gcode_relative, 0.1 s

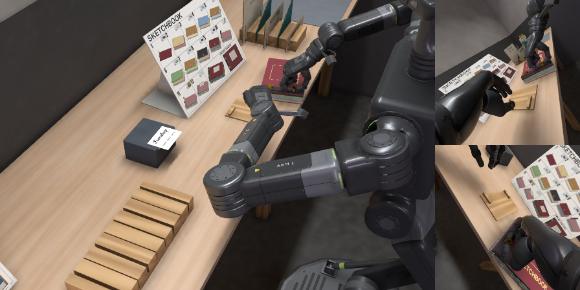R 374 -335 39, -1 0 -100, 88 48 -1, 4, tips 17 33 106, 18 59 108, 7 45 63, -10 42 56, -22 42 51. L 414 -128 97, 27 -46 -85, -42 74 -53, 15, tips 15 -32 125, 21 -62 125, 4 -62 125, -12 -63 122, -27 -65 109. Base. Camera 5 1027 1016, 33 -68 -66, -90 -43 0

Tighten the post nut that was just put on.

T1 G91 G1 X0.0 Y0.0 Z0.0 A0.0 B0.0 C0.0 S5.3
T1 M100 (thumb) 0.0 -4.0 1.0
T1 M100 (index) 0.0 4.0 1.0
T1 M100 (ring) 0.1 -1.4 0.5
T2 G91 G1 X-0.4 Y0.1 Z0.2 A0.0 B0.0 C0.0 S15.2
